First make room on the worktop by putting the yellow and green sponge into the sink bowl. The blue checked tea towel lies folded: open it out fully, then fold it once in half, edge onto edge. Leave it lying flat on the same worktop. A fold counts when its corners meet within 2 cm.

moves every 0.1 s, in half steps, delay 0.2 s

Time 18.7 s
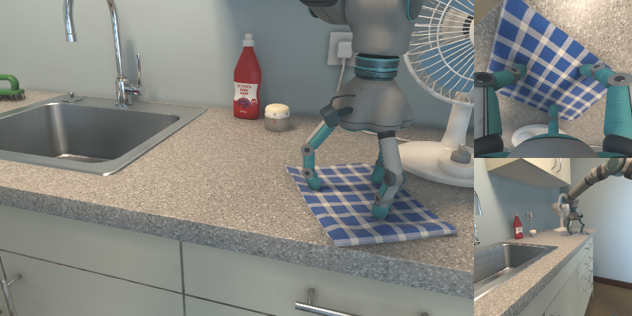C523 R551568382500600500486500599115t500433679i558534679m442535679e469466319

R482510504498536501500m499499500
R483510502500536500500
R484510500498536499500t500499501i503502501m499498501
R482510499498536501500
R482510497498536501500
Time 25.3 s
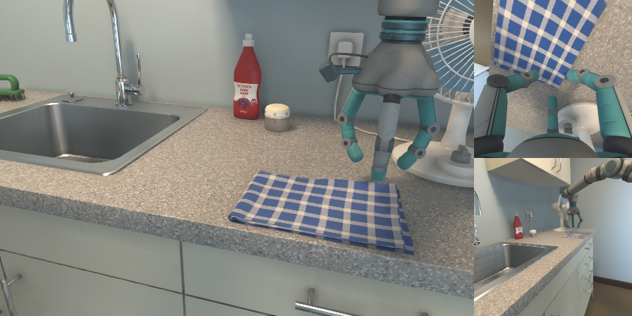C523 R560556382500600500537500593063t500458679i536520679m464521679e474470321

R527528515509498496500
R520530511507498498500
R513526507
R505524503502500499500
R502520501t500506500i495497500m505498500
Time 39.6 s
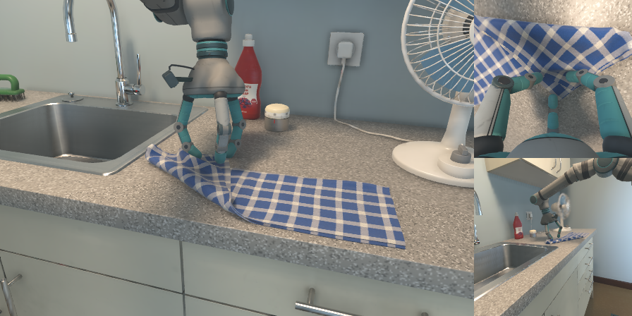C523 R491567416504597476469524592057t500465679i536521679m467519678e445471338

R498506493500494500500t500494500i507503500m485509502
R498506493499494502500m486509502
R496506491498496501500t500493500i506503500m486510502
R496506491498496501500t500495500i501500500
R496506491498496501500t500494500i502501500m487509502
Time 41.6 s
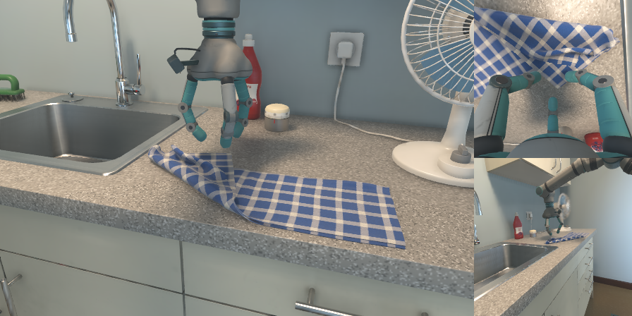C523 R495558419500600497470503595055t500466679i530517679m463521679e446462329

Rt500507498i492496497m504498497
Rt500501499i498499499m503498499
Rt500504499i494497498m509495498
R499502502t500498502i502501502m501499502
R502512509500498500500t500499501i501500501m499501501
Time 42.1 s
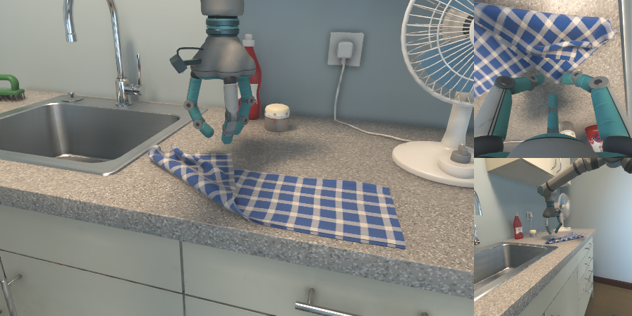C523 R495557420500600500472500596041t500470677i525515677m472516677e446461328

R504522518500496500500t500504498i495497498m504498498
R506528518500494500500t500499500i502501501m500500501
R504528516
R504526509500498500500
R501524502
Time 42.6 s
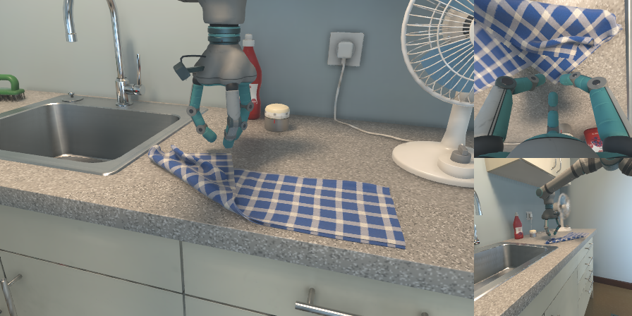C523 R496562423500600500469501595037t500471678i524514678m475515678e447466333

hold
R500504500
R500500500
hold
hold
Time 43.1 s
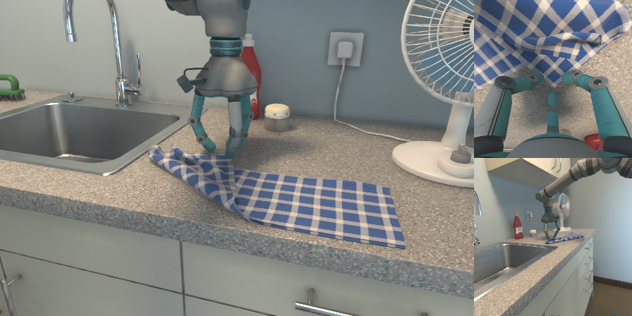C523 R496566424500600500468501595042t500469679i527515679m473516679e448467334

R499504502
R499510504
R498510501
R500508500
R500504500
hold
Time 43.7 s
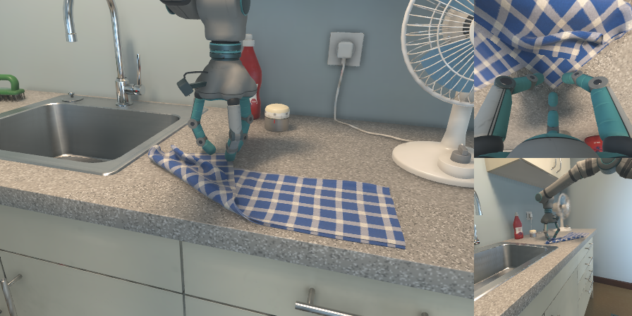C523 R496568425500600500468500595042t500469679i527515679m473516679e448468334

Rt500504500i496498500m505497500
hold
Rt500504500i496498500m505497499
Rt500504500i496498500m505497499
Rt500504501m505497500
Rt500504500i496498500
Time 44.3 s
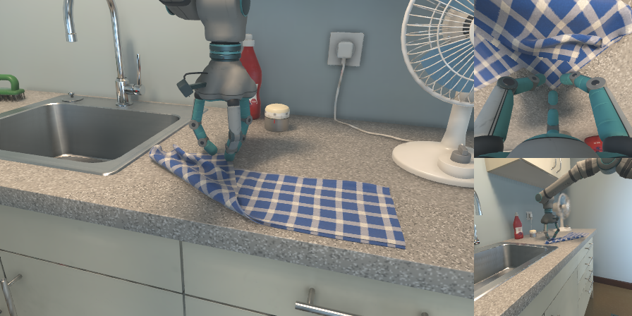C523 R496568425500600500468500595032t500474679i522513678m478513679e448468334

Rt500505500i496498500m504498500
Rt500505500i496498500m505497500
Rt500504500i496498500
Rt500504500i497498500m505497500
Rt500504500i497498500m505497499
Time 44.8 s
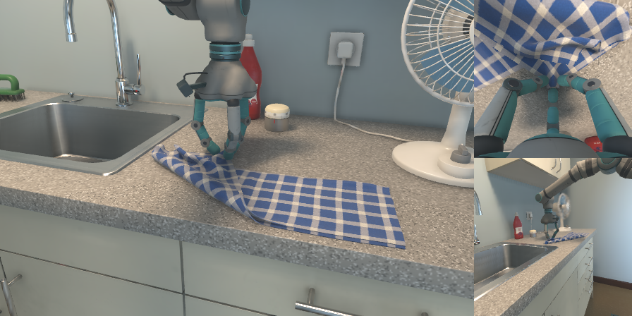C523 R496568425500600500468500595017t500482679i517510678m485509679e448468334

Rt500504500i497498500m505497499
Rt500504501i497498501m505497500
Rt500504500i497498500
Rt500505500i496498500m504497500
Rt500506499i495497499m506496499
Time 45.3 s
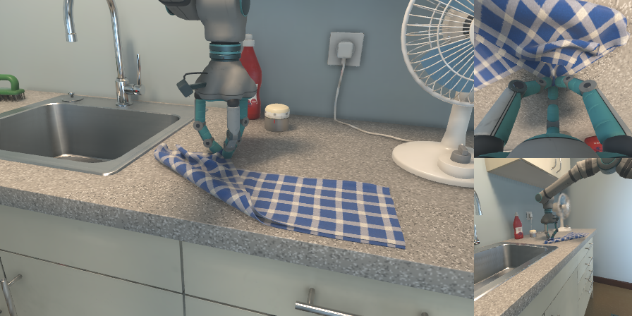C523 R496568425500600500468500595005t500487679i512507679m491505679e448468334

Rt500501499i495497499m502498498
Rt500503499i497499499m504498498
Rt500509496i491495495m510494494
Rt500513493i486492491m516491490
R499504498t500516491i482490488m520488487
R495494495
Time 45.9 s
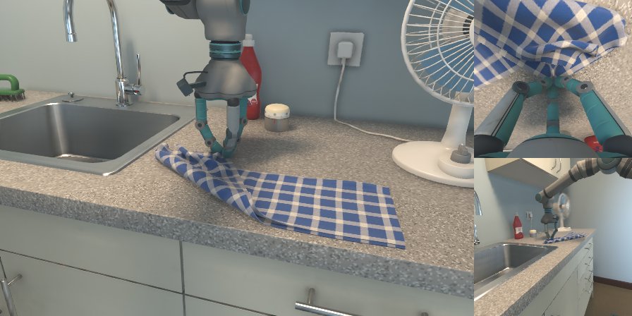C523 R496568425500600500468500595003t500489680i511506680m492505681e448467334

R490480491
R483462487
R479448484
R479450484
R481458487
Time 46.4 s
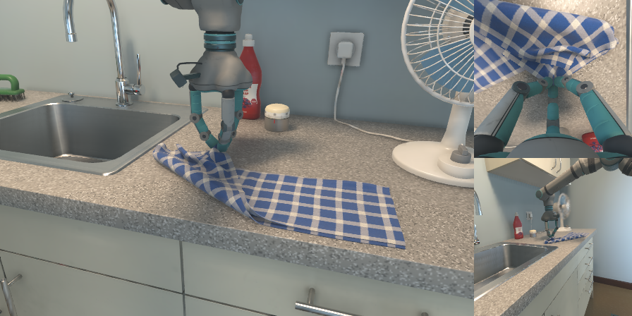C523 R493561422500600500469500595002t500489680i511506680m492505680e445463330

R488476491
hold
hold
hold
hold
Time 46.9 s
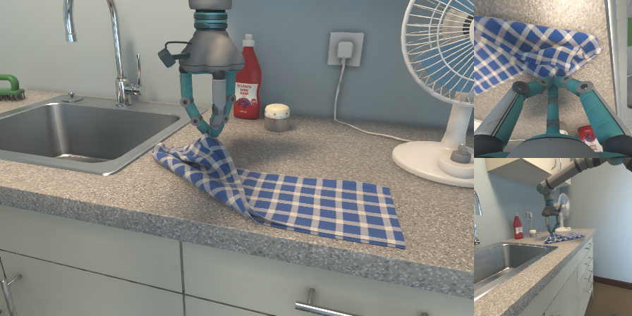C523 R490555420500600500469500595002t500489680i511506680m492505680e443460327

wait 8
R492482490
R483462477
R476446467
R469446461
R459448458
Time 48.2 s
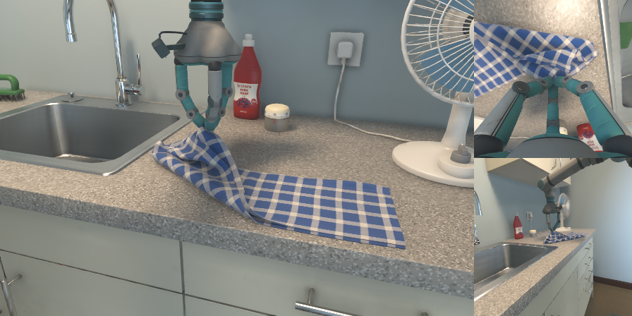C523 R487548416500600500468500595002t500489680i511506680m492505680e441455321

R450458454
R442470454
R438484453
R436502452
R438518454
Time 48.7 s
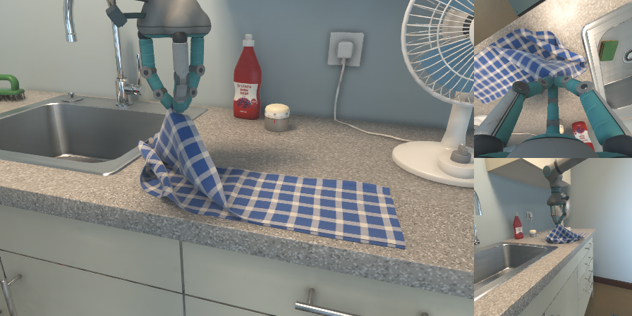C523 R472538403501600500469500595002t500489680i511506680m492505680e434446305

R441534457
R446542461499500502500
R453546465
R462546471
R473538478
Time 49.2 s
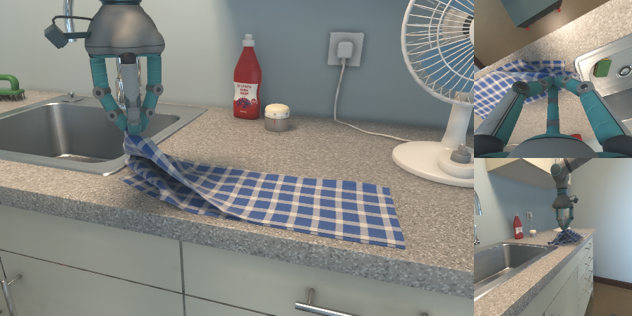C523 R457548391500600500469500595002t500489680i511506680m492505680e429443293

R483528485
R491512494
hold
hold
hold
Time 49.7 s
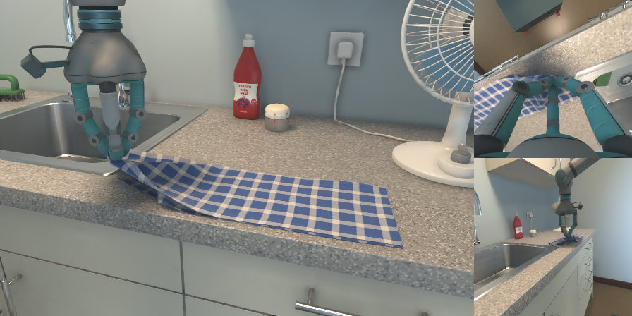C523 R452554388500600500469500595002t500489680i511506680m492505680e428443292

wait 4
R503482511500498500500
R508464525500494500500
R511452538500492500500
R514446549500492500500
R516446556500488500500
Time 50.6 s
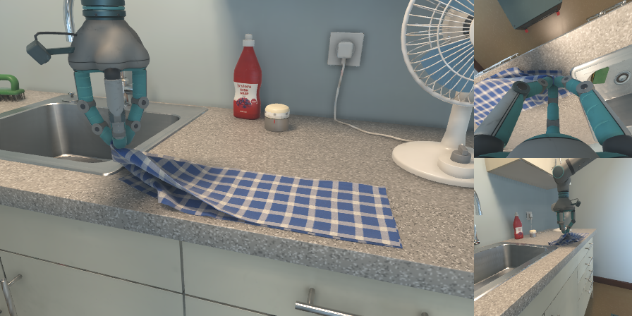C523 R454547393500600500465500594002t500489680i511506680m492505680e429443294

R517452560500484500500
R518462565500476500500
R518470565500470500500
R517480560500470500500
R516484556500474500500
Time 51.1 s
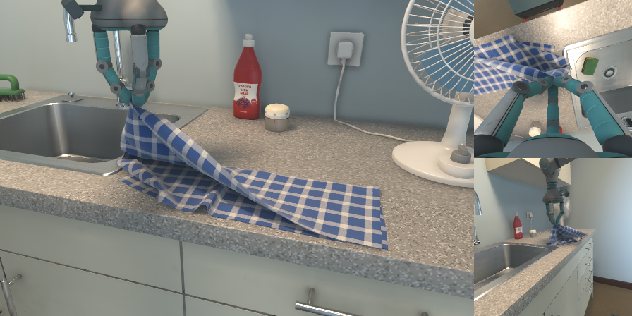C523 R459535410500600499448500585002t500489680i511506680m492505680e431447309

R512490542502480501500
R507494529502486499500
R504498516
hold
hold
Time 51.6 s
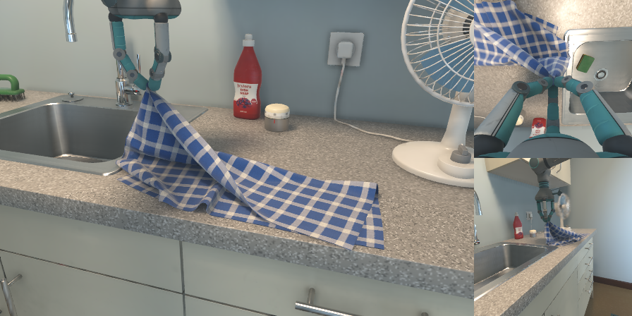C523 R462532421500600499434501575002t500489680i511506680m492505680e432452318

hold
hold
hold
hold
hold
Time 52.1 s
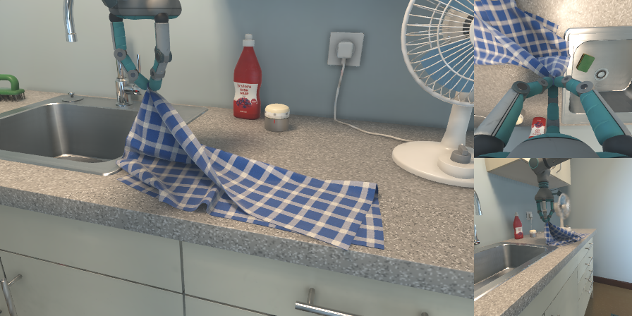C523 R462532421500600500434500575002t500489680i511506680m492505680e432452318

R503506511500492500500
R505512526500484500500
R509518537500476500500
R511520544500472500500
R512526549500470500500
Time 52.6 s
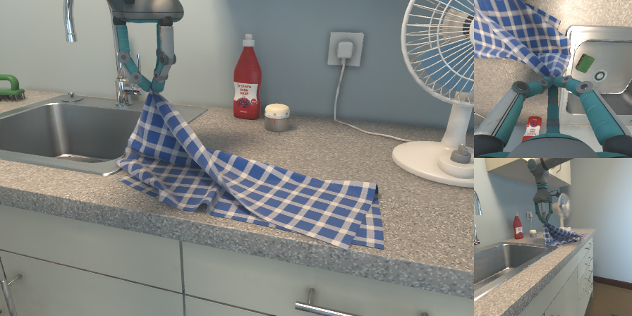C523 R463535426500600500426500567002t500489680i511506680m492505680e433455323

R512530549502468501500
R509536550502468501500
R509542552502468499500
R511554553504470499500
R509560552504472499500
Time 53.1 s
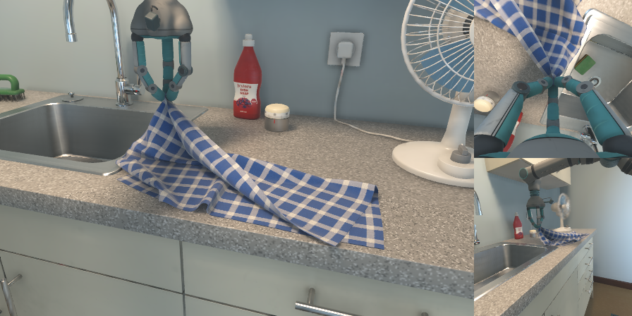C523 R466544440500600500409500542002t500489680i511506680m492505680e435467337

R509564546505474497500
R506562541505476497500
R505556535504482499500
R505550528504488499500
R503536519504492499500
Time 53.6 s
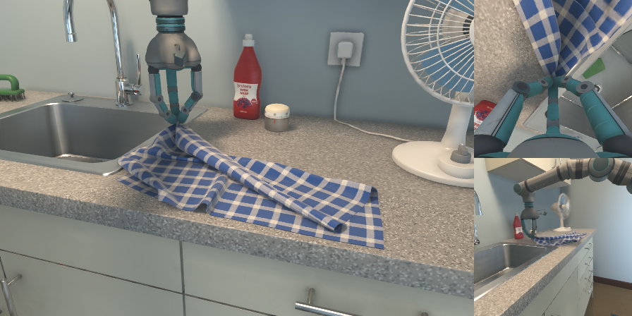C523 R468561452501600502402500519002t500489680i511506680m492505680e437480348

R501526511504496499500
R500512506
hold
R500500500
hold
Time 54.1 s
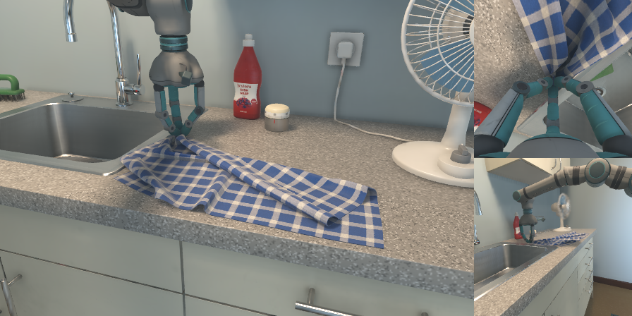C523 R468567455501600505401501515002t500489680i511506680m492505681e437483350

hold
R500498500
R500496500t500511493i486492490m515491489
Rt500499497i498499496m502499495
R500494500t500498499i500500499m498501498
R500482500t500485500i512507500m485509499
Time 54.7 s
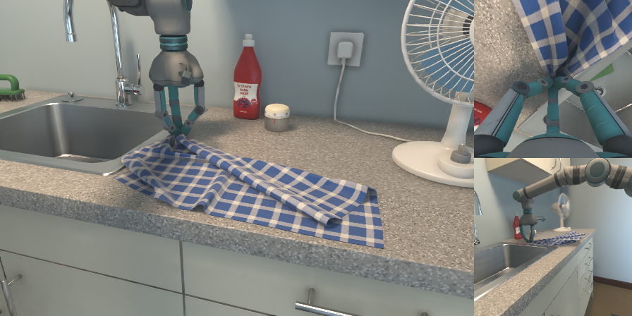C523 R468567455501600505401501515003t500488679i511506679m492505680e437483350

R501464498t500492501i507504501m491505500
R499452487500504500500t500484500i515509500m484509500
R498450477498510501500t500491500i509505500m490506501
R495458465496520501500i507504500
R494470453496530501500m498501500
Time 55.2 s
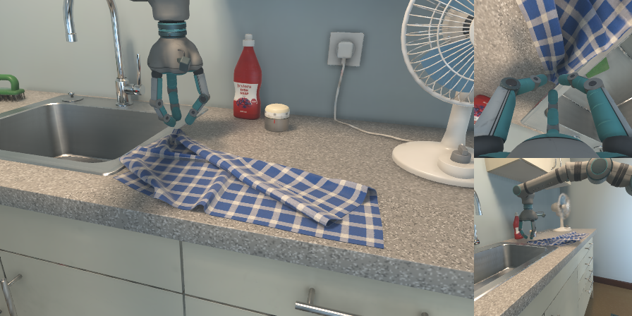C523 R468557453501600505402500519037t500471679i524514678m476514678e437478347

R493476448495534503500
R494478445495534503500
R490482444495534503500
R488486443496534501500
R484490442498534501500
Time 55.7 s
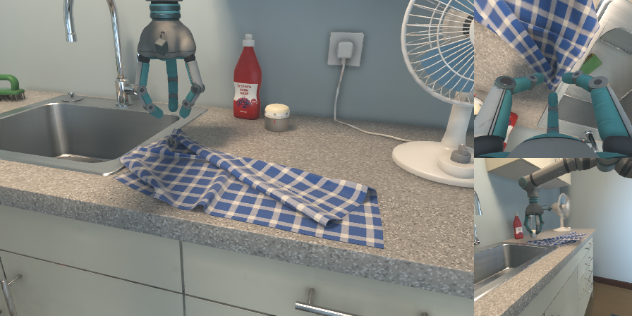C523 R466551438500600501413500549042t500469679i527515679m474515678e435465336

R483492440498534501500
R481496439498534499500
R479500439498534499500
R479498439500534500500
R479498439499534502500
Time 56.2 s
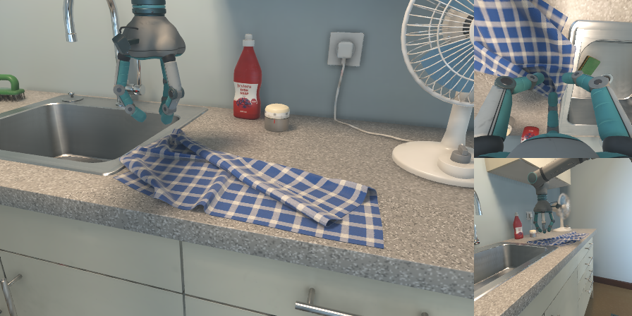C523 R461549421500600500434500575042t500469679i527515679m474515678e432454321

R480498441498534501500
R482500443498532499500
R482500450498528499500
R486498459498522501500
R491500471499516502500
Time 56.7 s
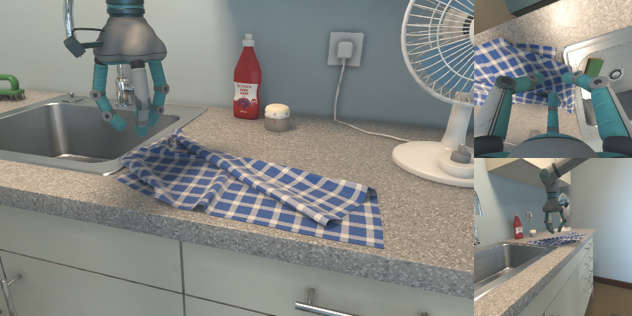C523 R456549405500600500460500592042t500469679i527515679m474515678e430447306

R494500482500510500500
R496500491498504499500
hold
hold
R498500499499504502500
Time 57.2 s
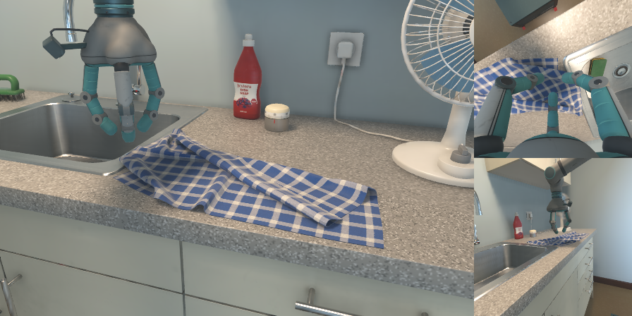C523 R454549401500600500468500595042t500469679i527515679m474515678e429446302

R496502499499510504500
R496506499498516506500
R494508498496520507500
R492508498495526511500
R492508498496530514500
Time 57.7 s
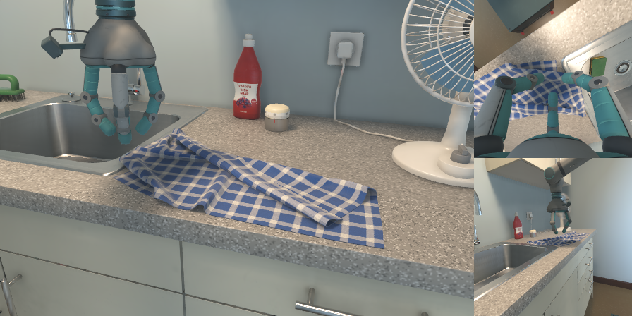C523 R453550400496600498480501598042t500469679i527515679m474515678e430446303

R491510496496530514500
R490510497495530511500
R490512497495530511500
R491510496494530513500
R491510496494530513500
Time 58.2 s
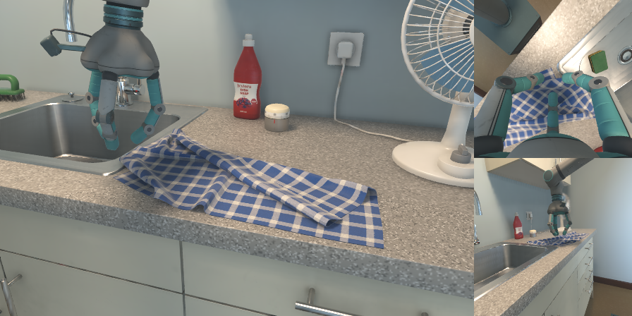C523 R450553399484599497509504600042t500469679i527515679m474515678e431447305

R490510497496530514500
R491512496496532514500
R491512496495532511500
R490510497495530511500
R492510498497528512500
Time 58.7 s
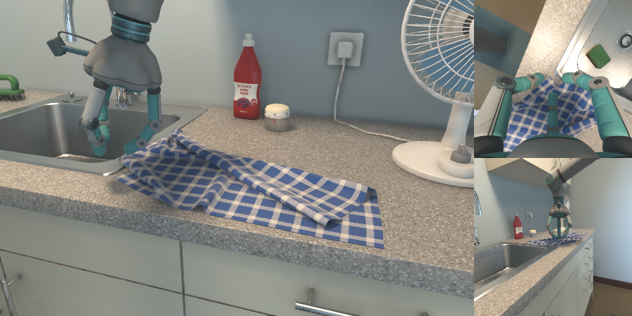C523 R447556398471596500537512592042t500469679i527515679m474515678e433448306

R495510497497524512500
R495508497497520510500
R495512497498514506500
R497518497499508504500
R498522499499504502500
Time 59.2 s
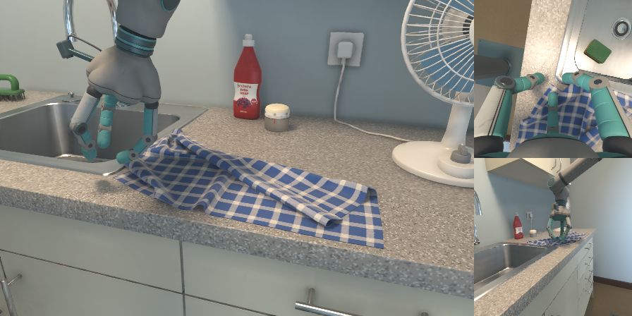C523 R444559398463593504555518582042t500469679i527515679m474515678e434448306

R500522500
R500514500
hold
hold
hold
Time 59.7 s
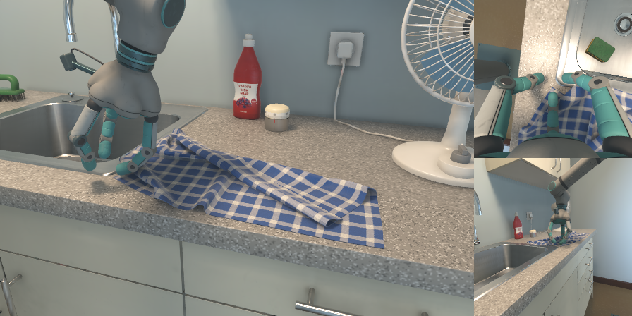C523 R444564398463593504556519581042t500469679i527515679m474515678e435449307

hold
R500506500
R501512502
R501512502
R500506500
R494502490
R487500480
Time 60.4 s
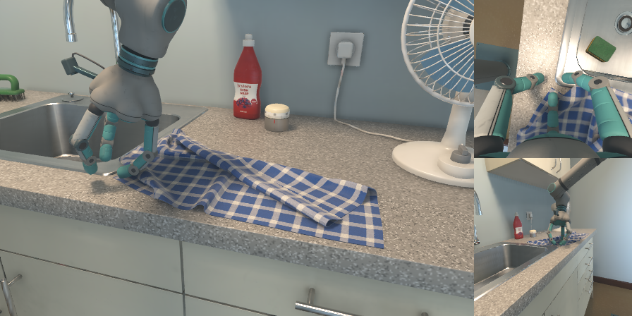C523 R444566398463593504556519581042t500469679i527515679m474515678e435449309

R481500470m499501501
R478500465
R477500463
R477500463
R482500468
